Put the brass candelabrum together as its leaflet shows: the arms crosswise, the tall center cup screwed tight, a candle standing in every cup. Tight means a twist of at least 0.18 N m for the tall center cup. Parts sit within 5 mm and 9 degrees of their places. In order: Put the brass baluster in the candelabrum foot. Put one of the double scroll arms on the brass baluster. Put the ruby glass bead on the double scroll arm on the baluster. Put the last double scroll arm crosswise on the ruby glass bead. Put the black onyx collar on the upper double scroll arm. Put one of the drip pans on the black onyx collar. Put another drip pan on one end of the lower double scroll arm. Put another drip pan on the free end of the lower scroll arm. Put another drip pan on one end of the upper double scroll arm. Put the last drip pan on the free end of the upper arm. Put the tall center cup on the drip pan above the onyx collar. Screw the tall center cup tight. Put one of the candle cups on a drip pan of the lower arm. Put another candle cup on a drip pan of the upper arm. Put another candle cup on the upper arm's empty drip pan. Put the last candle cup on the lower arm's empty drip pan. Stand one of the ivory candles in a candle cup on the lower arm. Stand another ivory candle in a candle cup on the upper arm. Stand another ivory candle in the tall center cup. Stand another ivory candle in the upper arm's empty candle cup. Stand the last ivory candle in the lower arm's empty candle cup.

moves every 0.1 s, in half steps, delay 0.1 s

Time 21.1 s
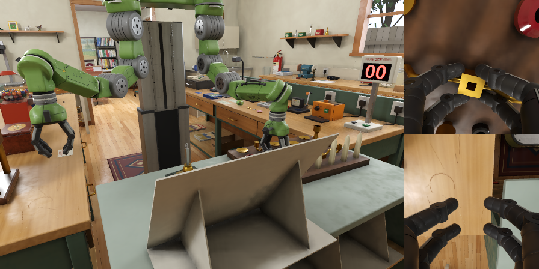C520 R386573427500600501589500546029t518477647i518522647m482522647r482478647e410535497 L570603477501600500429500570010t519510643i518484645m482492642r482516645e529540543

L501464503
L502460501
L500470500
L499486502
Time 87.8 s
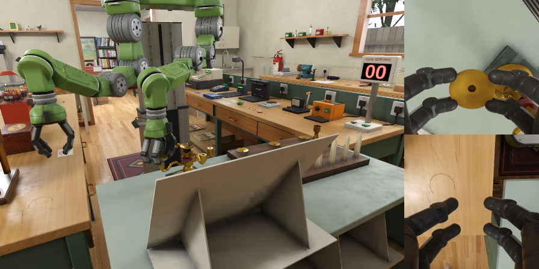C520 R386573427500600501589500546029t518477647i518522647m482522647r482478647e410534497 L465588434501600500534499594032t518524629i518477630m482477630r482524629e488511506

Lt500499500i500503499m500503499r500497499
L502502504t500501500i500499500m500499500r500500501
Lt500501500r500501500
Lt500502500i500498500m500498500r500501500
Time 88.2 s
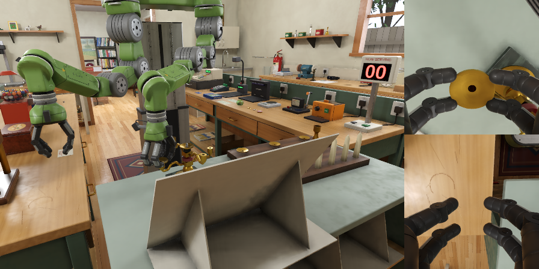C520 R386573427500600501589500546029t518477647i518522647m482522647r482478647e410534497 L465589434501600500534500594033t518525630i518476630m482476630r482525630e488512506

Lt500502500i500498500m500498500r500502500
Lt500506500i500494500m500494500r500505500
Li500492500m500493500r500507500
Li500495500m500495500r500505500
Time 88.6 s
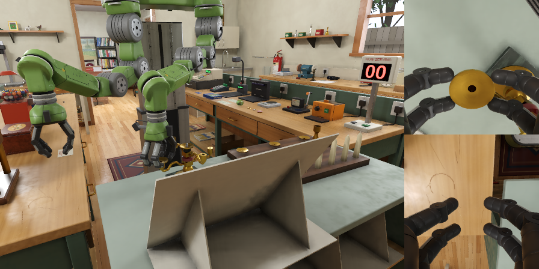C520 R386573427500600501589500546029t518477647i518522647m482522647r482478647e410534497 L465590434501600500534500594039t518528630i518473630m482473630r482527630e488512506

hold
Lt500500501
Lr500500501
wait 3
Lm500500501
L501500506
hold
